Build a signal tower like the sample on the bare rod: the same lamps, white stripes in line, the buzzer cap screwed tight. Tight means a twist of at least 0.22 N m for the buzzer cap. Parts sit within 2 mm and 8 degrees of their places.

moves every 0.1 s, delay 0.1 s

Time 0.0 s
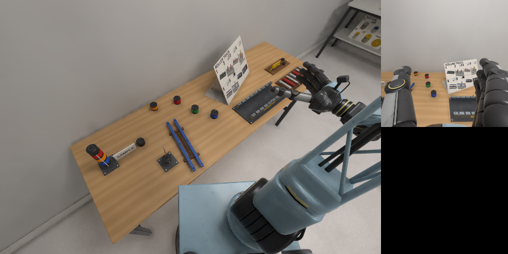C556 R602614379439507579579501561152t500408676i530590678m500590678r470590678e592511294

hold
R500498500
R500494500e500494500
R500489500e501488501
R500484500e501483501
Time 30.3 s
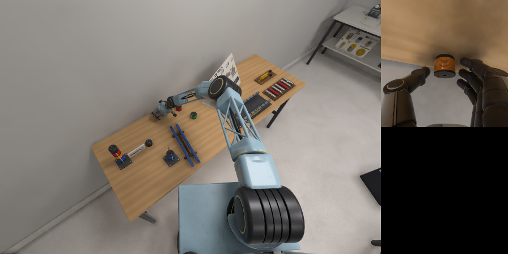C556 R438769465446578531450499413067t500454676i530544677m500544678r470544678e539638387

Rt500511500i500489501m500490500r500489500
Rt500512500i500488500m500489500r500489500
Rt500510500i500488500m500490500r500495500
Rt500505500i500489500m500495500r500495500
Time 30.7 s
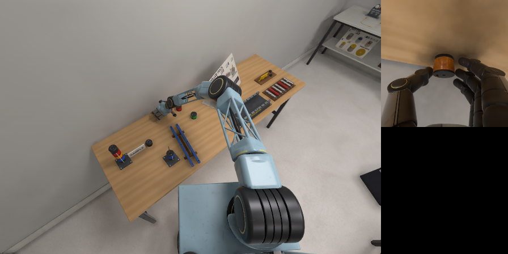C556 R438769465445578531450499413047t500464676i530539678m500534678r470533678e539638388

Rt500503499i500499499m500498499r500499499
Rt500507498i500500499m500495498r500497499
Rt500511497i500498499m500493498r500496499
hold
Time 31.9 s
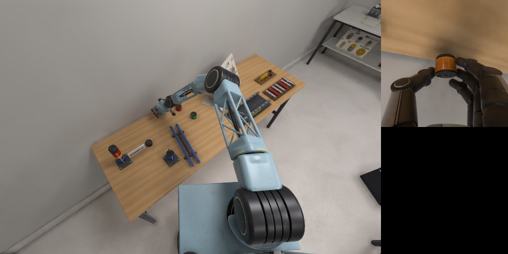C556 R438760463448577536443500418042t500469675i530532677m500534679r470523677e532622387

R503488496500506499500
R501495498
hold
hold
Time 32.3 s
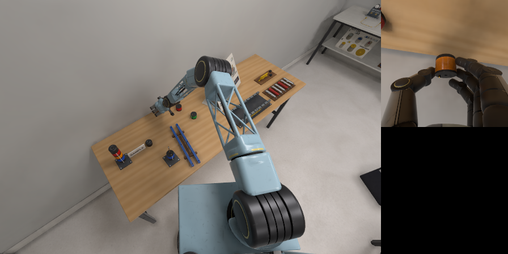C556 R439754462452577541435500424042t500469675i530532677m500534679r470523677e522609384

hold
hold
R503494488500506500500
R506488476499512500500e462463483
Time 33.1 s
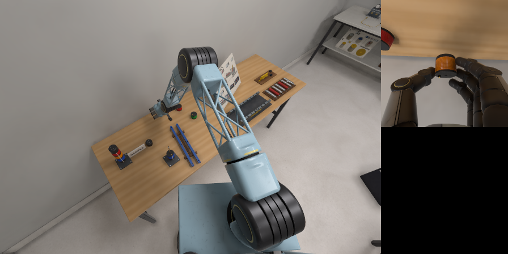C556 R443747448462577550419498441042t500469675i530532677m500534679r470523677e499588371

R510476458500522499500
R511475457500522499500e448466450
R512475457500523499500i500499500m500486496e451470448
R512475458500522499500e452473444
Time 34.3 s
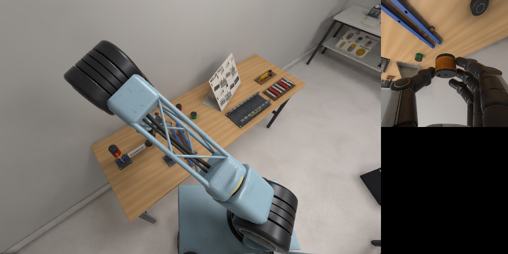C556 R456720401510578562402496521042t500469675i530532678m500534678r470523677e456559310

R508485471501515499500e508483492
R509486469500516499500e517479504
R511486462499519500500
R512487454499522500500
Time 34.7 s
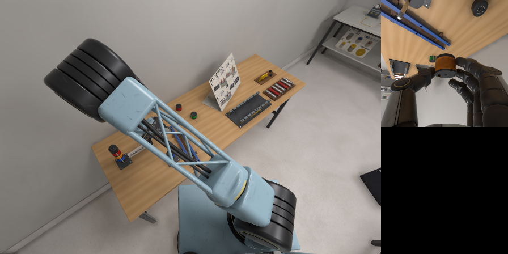C556 R459714391522577560408496539042t500469675i530532678m500534678r470523677e459554308

R513489451500523499500
R513493453500522499500e504492494
R511498462500518500500e501496495
R507499473500513500500e501498498
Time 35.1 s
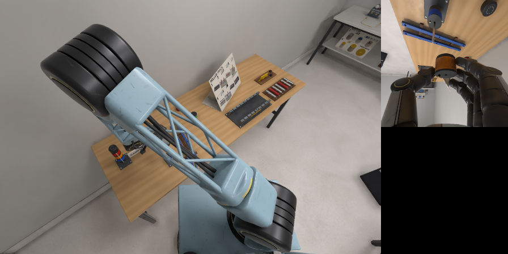C556 R466710369540577550426495567042t500469675i530532678m500534678r470523677e463547305

R504500486499507499500e501500501
R502500496499503499500
Rt500508498i500500501m500487497r500501500
Rt500506499i500501501m500489498r500502501
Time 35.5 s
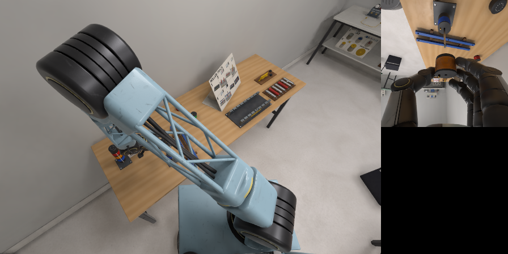C556 R467709364544577546432495573042t500469675i530532678m500534678r470523677e463547305

Rm500489497
Ri500497499m500490498
Rt500503499i500499499m500492498r500502500
Rr500502500
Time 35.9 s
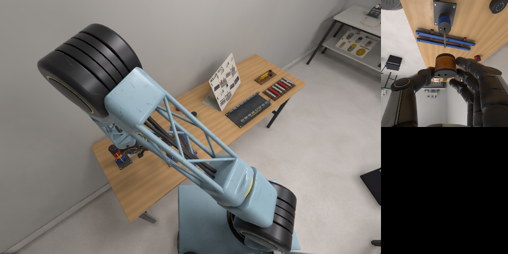C556 R467709364545577546432495574042t500468676i530533678m500534678r470524677e463547305

Rt500505499i500499500m500491498r500501500
Rt500507498
R500502500t500509498i500497500m500490498r500498500
R503509503498500501500t500510497i500497499r500498499
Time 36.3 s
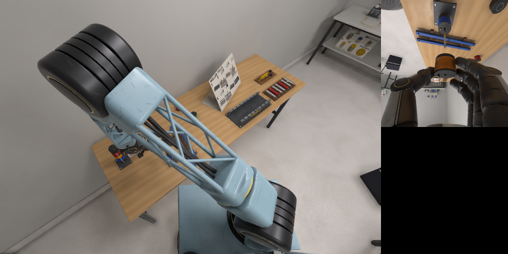C556 R467709364545577546432495574043t500467676i530532678m500534678r470526677e463547305

R505517505497500502500t500511497i500496499m500489497r500498499
R506520506497500502500
R505519504498500502500t500509498i500498499
R502515502t500510497i500497499m500488497
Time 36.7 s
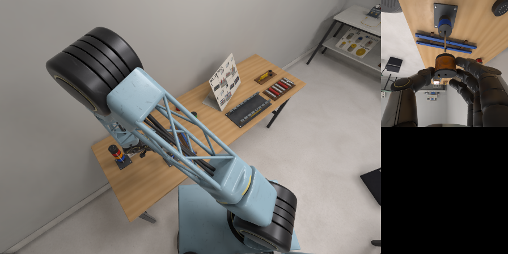C556 R469716366543579543433497574042t500468675i530531678m500534678r470524676e462551309

R501511500e493509501
R500509500e493507499
R500508500e494507499
R501508500e495507500
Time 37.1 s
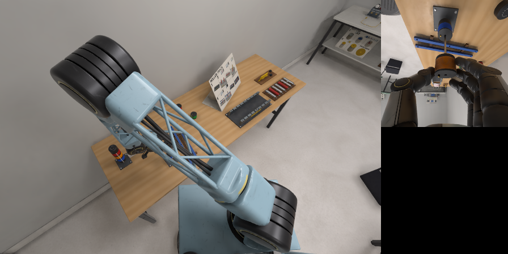C556 R469722366542580543433496574042t500469675i530531677m500534678r470523676e459556311

R501507500e496506501
Re498503501
R500501500
hold
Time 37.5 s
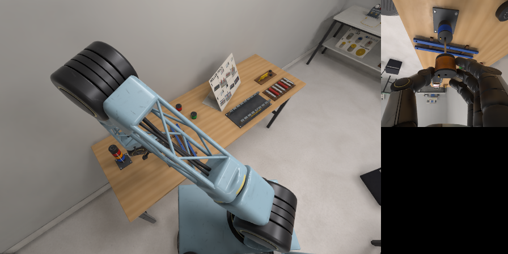C556 R469724366542580543433496574042t500469675i530531677m500534678r470523676e458558311

hold
hold
R501513500
R501528500e485525502
R500538500e479535502
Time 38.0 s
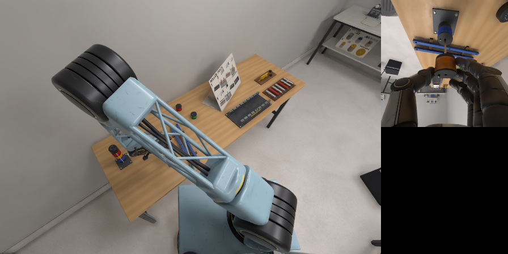C556 R469728367542580542433496574042t500469675i530531677m500534678r470523676e456559312

R499538500e480535501
R500529499e485528501
R500520499e490518499
R500513500e494511500
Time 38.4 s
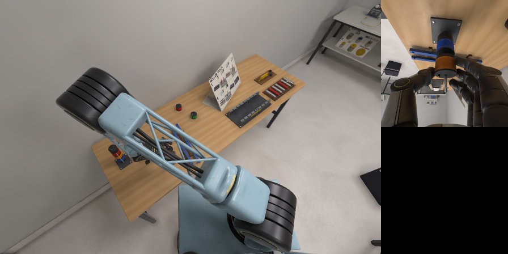C556 R469742366543580542433497574042t500469675i530531677m500534678r470523676e449573312

R500510500e495509499
R500505500
hold
hold
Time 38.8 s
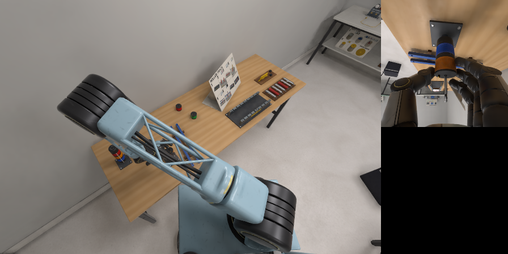C556 R469745367542580543433496574042t500469675i530531677m500534678r470523676e447577312

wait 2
Rt500505499i500499500m500494499
R500501500t500500499i500499500m500499500
Rt500499500i500501500m500501500r500501500
hold
Rt500499500i500502500m500501500r500502500
R501500500m500501500r500502500
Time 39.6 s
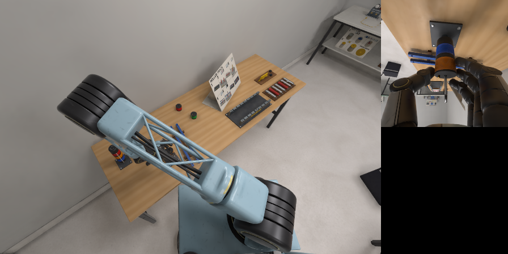C556 R469745366542580543433496574045t500467675i530532677m500536678r470524676e447577312

Rt500495500i500505500m500505500r500506500
Rt500490500i500509500m500508500r500514501
Rt500488500i500511500m500510499r500517501
Rm500507500
Ri500504501m500503500r500508501
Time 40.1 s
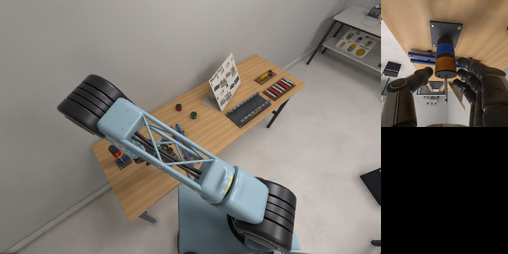C556 R469746366542580543433496574061t500459675i530541677m500543678r470537677e447577312

Rm500499500
hold
hold
R498486498
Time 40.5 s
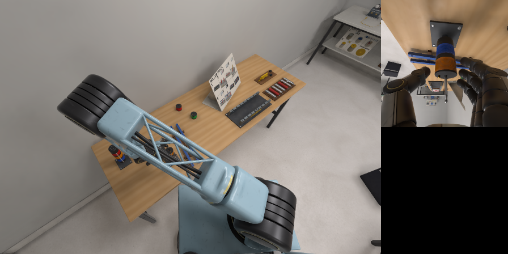C556 R469745366542580543433496574068t500454675i530545678m500545678r470544678e447577312

R497470497
R496456495e520459495
R496449495e524454493
R494446499499498500500e528453493
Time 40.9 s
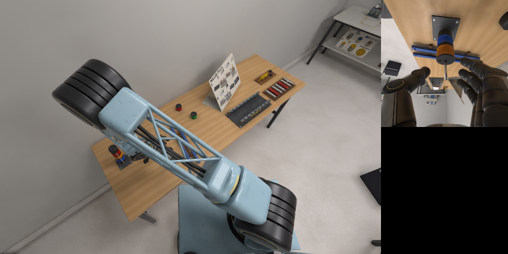C556 R468732365542580543432496574068t500454675i530545678m500545678r470544678e452567311

R496450507499496499500e529458496
R501469526500492499500e521476503
R506489545500487499500e511495511
R509502555500485499500e503506514
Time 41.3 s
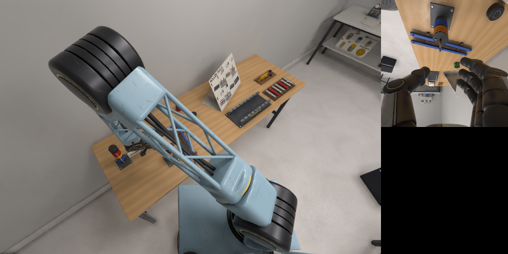C556 R467715375537580547424497565068t500454675i530545678m500545678r470544678e463550311

R510506555500484499500
R511507554501483500500
R510508554501483500500e494517512
R509508551501485500500e494517512
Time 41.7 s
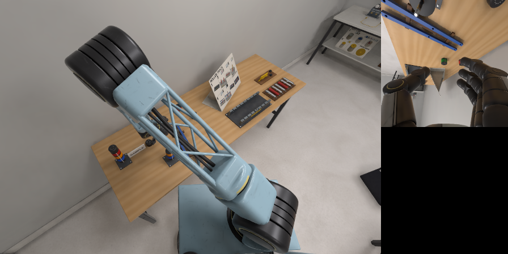C556 R471718398526580554411498546068t500454675i530545678m500545678r470544678e463555318

R508507547501486500500e499515517
R508506545501486500500e510511526
R508506545501486500500e523508538
R508507547501486500500e533505546
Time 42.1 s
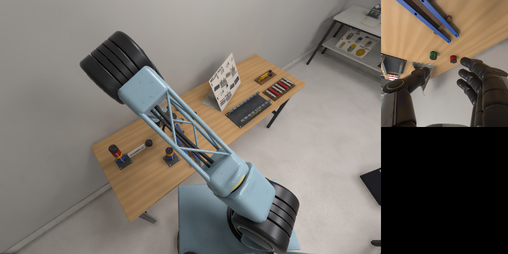C556 R474721417516579559404499527068t500454675i530545678m500545678r470544678e467560328

R508507548501486501500
R508507548500486501500
R509507549500485501500
R509507550501485501500
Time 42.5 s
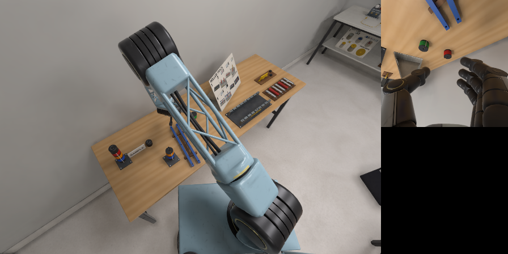C556 R477724438504579561400500507068t500454675i530545678m500545678r470544678e481564347

R510508550501484501500
R509510548500484501500e559516545
R508514545500484501500e558522543
R508522539501483501500e554529540
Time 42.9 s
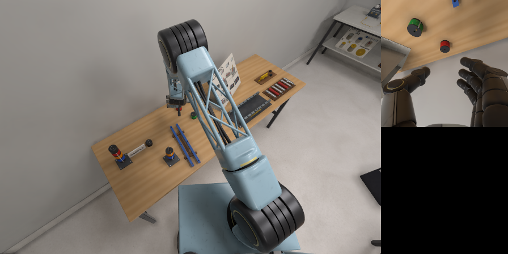C556 R480728458491579561401500486068t500454675i530545678m500545678r470544678e501571364

R507530532501483501500e556535539
R505541522501483501500
R504550513501483501500
R500554508501484502500
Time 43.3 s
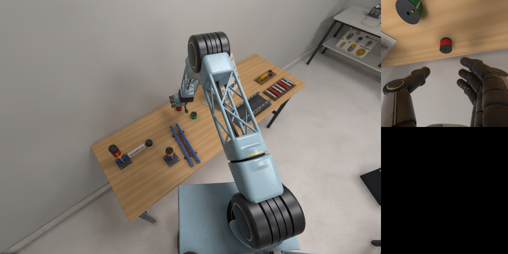C556 R482744468478579558407501462068t500454675i530545678m500545678r470544678e520588378

R496551509501488502500
R494541510500492501500
R492530511500496501500
R495517508
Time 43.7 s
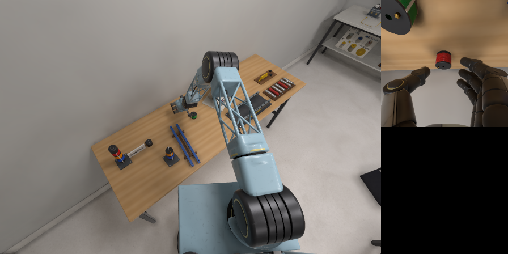C556 R480760472470578555413501451068t500454675i530545678m500545678r470544678e529603384

hold
hold
hold
hold
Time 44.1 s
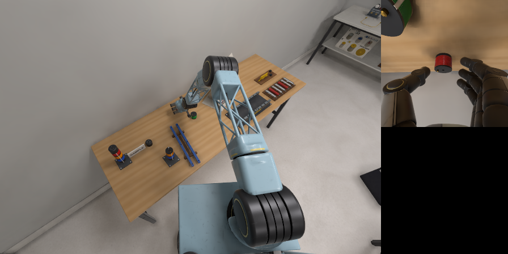C556 R479763473469578555413500451068t500454675i530545678m500545678r470544678e530609385

hold
R500500500
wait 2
R499505506
R497511513
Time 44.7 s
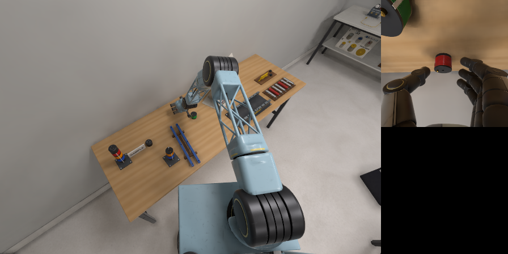C556 R479763474469578555413500451068t500454675i530545678m500545678r470544678e530610386

R495516516
R495515513
R497509507
hold
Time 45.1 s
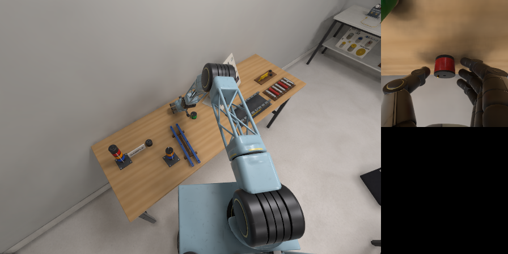C556 R477769480469578554413500451068t500454675i530544678m500545678r470544678e529618387

hold
R500503500t500501501i500499500m500499500r500499500
Rt500504501i500495500m500496500r500495500
Rt500508500i500492500m500492500r500492499
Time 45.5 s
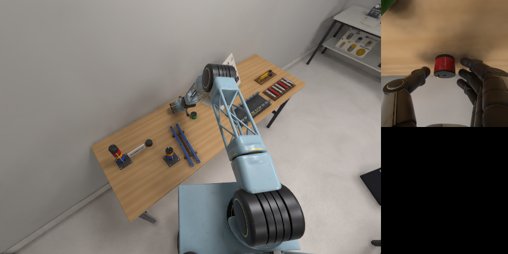C556 R477769480469578554413499451067t500454676i530544678m500544678r470544678e530619387

Rt500510500i500489500m500490500r500489500
Rt500512500i500488500m500489500r500489500
Rt500510500i500488500m500490500r500495500
Rt500505500i500489500m500495500r500495500
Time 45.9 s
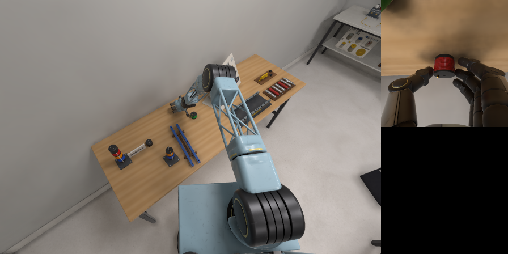C556 R477769480469578554413499451045t500465676i530536678m500533678r470532678e530619387

Rt500502499i500501500m500499500r500499500
Rt500506498i500502500m500496499r500497499
Rt500511497i500500499m500493498r500496499
Rt500511497i500497500m500492498r500495499
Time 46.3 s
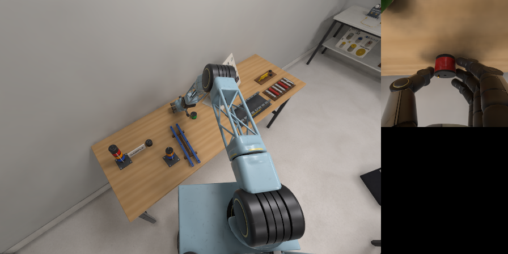C556 R477769480469578554413499451044t500467676i530535678m500534678r470529678e530619387

Rt500511497i500495499m500490497r500496499
R501502499m500488498
R501495499r500498500
R501485499i500497500
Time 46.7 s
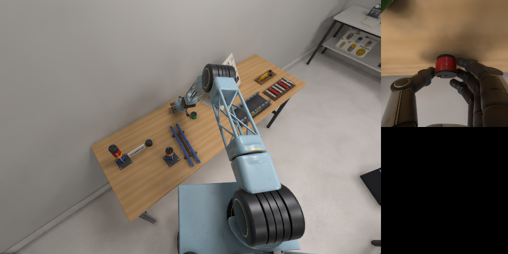C556 R477769480469578554413499451043t500469675i530533677m500535678r470525677e530619386

R500475497501503500500t500510498m500487497
R499469494500507500500e478465492
R498473492500508499500e472468490
R499479493500507499500e475474490
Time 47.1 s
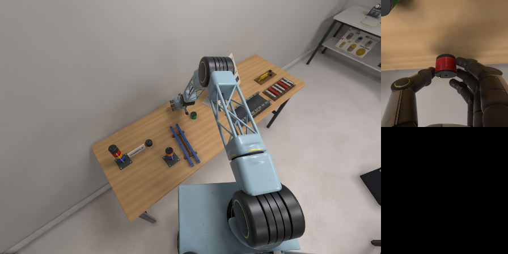C556 R477759478472578557410499456042t500469675i530532677m500535679r470524677e525609385

R501489495
R501494498500502500500
Rt500507498i500499500r500501500
R499500500t500506498m500488497
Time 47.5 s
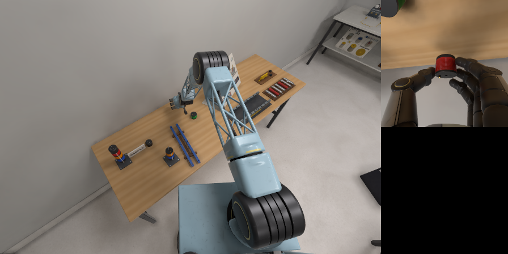C556 R477754476475578558408500461042t500469675i530532677m500535679r470524677e519602382

hold
Rt500507498
Rt500509498m500488497r500499500
Rt500510497i500498500m500487497
R500499499t500511497
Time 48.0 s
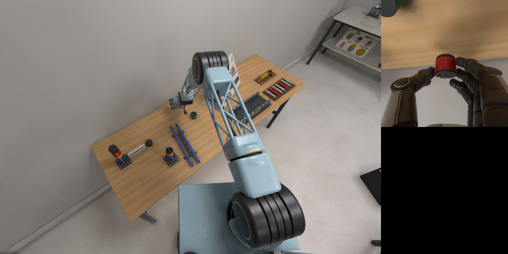C556 R477754476476578558408500461043t500469675i530532677m500535678r470524677e519602382

R499495490500503500500r500499500
R498489477500508500500m500486497
R495482463500512500500
R495479454500515500500
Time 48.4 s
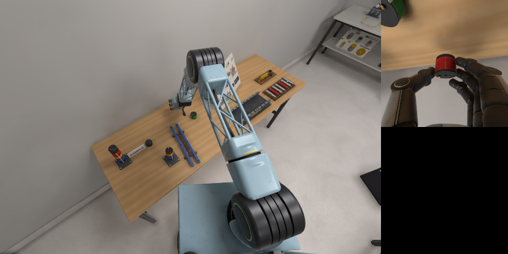C556 R476750467481578560405499470042t500469675i530532678m500535678r470523677e510594377

R496477450499516500500
R497476449499517499500e446465460
R496475449500517499500e446468456
R496476448500517499500e446472452
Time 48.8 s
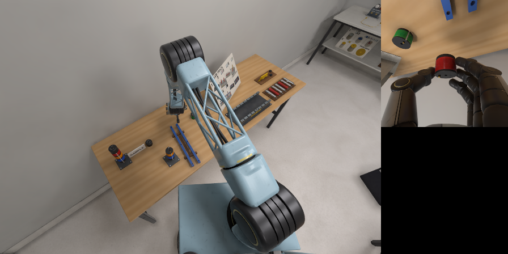C556 R475742449492578562401498490042t500469675i530532678m500535678r470523677e495582366

R496476449499517499500
R496477450499517499500
R496477452500517499500
R496479454500516499500e457484444
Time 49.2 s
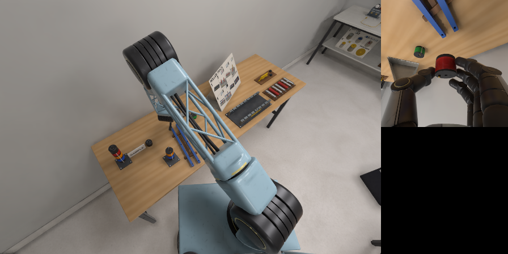C556 R473731426508578562401497516042t500469675i530532678m500535678r470523677e471569341

R496480456500515499500e463486445
R497481460500514500500e466489445
R497482461500513500500e475488453
R496481459500514499500e493481470
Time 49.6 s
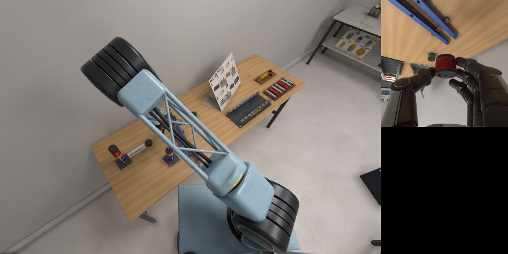C556 R472722409519578559406496535042t500469675i530532678m500535678r470523677e461562321

R498481456499515499500
R498482452499516499500
R496484447499516499500
R495487445499517500500e507482486
